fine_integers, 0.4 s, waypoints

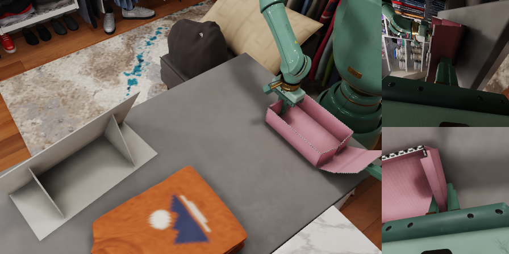R 492 -30 17, 0 -1 -100, -1 -100 1, 9. L 492 306 76, -1 -97 -25, 1 25 -97, 0. Base. Camera 1216 447 925, -36 -51 -78, -82 57 0
49238,-3026,1697,31308,-92,-14,891,49194,30581,7580,-148,-24792,19249,0,0,0,0

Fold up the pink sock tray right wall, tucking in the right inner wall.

49273,-3043,1502,31157,-92,-79,417,49340,29745,7580,-167,-24789,19265,16,-13,1,-1
